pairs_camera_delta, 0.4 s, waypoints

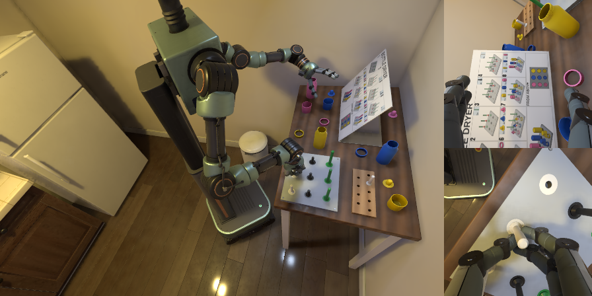R 347 115 1024, 34 47 81, 86 -50 -7, 0, tips 0 -7 144, 12 12 146, -12 -1 142. L 520 -313 1098, 57 79 -22, -25 42 87, 126, tips 0 75 145, 12 -74 147, -12 -74 147. Base. Camera 994, -23 -60 -77

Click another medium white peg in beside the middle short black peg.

R: position x=-1 y=+0 z=-2 rotation rx=-0.2 ry=-0.1 rz=+0.2 thumb thumb_x=+0 thumb_y=+15 thumb_z=-7 index index_x=+0 index_y=-23 index_z=-12 middle middle_x=+0 middle_y=-6 middle_z=-3 | L: position x=+1 y=+0 z=+0 | base forward=+0 left=+0 turn_left=+0.0
